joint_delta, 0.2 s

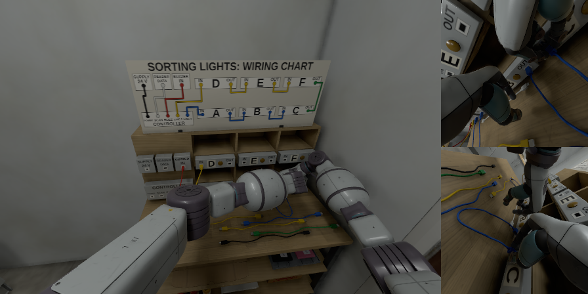R joints 60 30 -20 56 78 -81 -104, 856 -345 61, 40 8 -91, -7 100 6, 3, tips 22 42 153, 27 74 155, 9 56 79. L joints 82 -11 -90 54 25 -96 77, 776 -202 54, -1 39 -92, -96 -27 -10, 15, tips 21 -33 153, 23 -83 155, 9 -54 93. Torso joints 540. Base. Head 0 29. Camera 156 0 696, 88 0 -48, 0 -100 0

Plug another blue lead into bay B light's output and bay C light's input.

R500500500500500499499501t500500499i500500500m500500500 L500500500501500500500499t499500500i500500500m500500500
